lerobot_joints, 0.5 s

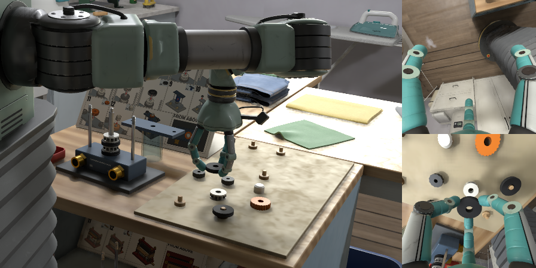R joints 95 67 -110 106 -119 89 35, 443 -397 941, 0 0 -100, -92 38 0, 37, tips 0 -25 146, 23 13 146, -24 13 146. L joints 112 59 -83 125 -113 131 -68, 360 274 1176, 0 0 -100, 0 -100 0, 142, tips 0 82 147, 71 -41 147, -71 -41 147. Torso joints 425. Base. Camera -762 -519 1429, 94 12 -33, 15 -99 7
{"right_j1.pos": 94.6, "right_j2.pos": 66.7, "right_j3.pos": -109.5, "right_j4.pos": 105.6, "right_j5.pos": -118.7, "right_j6.pos": 88.6, "right_j7.pos": 35.4, "right_grip.pos": 26, "right_thumb_x.pos": 0.0, "right_thumb_y.pos": -25.2, "right_thumb_z.pos": 145.9, "right_index_x.pos": 23.1, "right_index_y.pos": 13.1, "right_index_z.pos": 146.3, "right_middle_x.pos": -24.3, "right_middle_y.pos": 13.5, "right_middle_z.pos": 146.0, "left_j1.pos": 112.4, "left_j2.pos": 59.1, "left_j3.pos": -83.5, "left_j4.pos": 124.8, "left_j5.pos": -113.0, "left_j6.pos": 130.9, "left_j7.pos": -68.2, "left_grip.pos": 100, "left_thumb_x.pos": 0.0, "left_thumb_y.pos": 82.0, "left_thumb_z.pos": 146.6, "left_index_x.pos": 71.1, "left_index_y.pos": -41.0, "left_index_z.pos": 146.5, "left_middle_x.pos": -71.1, "left_middle_y.pos": -41.0, "left_middle_z.pos": 146.5, "t1.pos": 425.4, "forward.pos": 0.0, "left.pos": 0.0, "turn_left.pos": 0.0}

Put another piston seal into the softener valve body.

{"right_j1.pos": 103.5, "right_j2.pos": 58.1, "right_j3.pos": -107.6, "right_j4.pos": 107.5, "right_j5.pos": -115.3, "right_j6.pos": 98.4, "right_j7.pos": 40.3, "right_grip.pos": 16, "right_thumb_x.pos": 0.0, "right_thumb_y.pos": -15.4, "right_thumb_z.pos": 141.9, "right_index_x.pos": 9.0, "right_index_y.pos": 5.7, "right_index_z.pos": 140.1, "right_middle_x.pos": -10.0, "right_middle_y.pos": 6.4, "right_middle_z.pos": 139.9, "left_j1.pos": 112.6, "left_j2.pos": 59.1, "left_j3.pos": -83.5, "left_j4.pos": 124.6, "left_j5.pos": -112.9, "left_j6.pos": 131.1, "left_j7.pos": -68.4, "left_grip.pos": 100, "left_thumb_x.pos": 0.0, "left_thumb_y.pos": 82.0, "left_thumb_z.pos": 146.6, "left_index_x.pos": 71.1, "left_index_y.pos": -41.1, "left_index_z.pos": 146.5, "left_middle_x.pos": -71.1, "left_middle_y.pos": -41.0, "left_middle_z.pos": 146.5, "t1.pos": 423.8, "forward.pos": 0.0, "left.pos": 0.2, "turn_left.pos": 0.0}
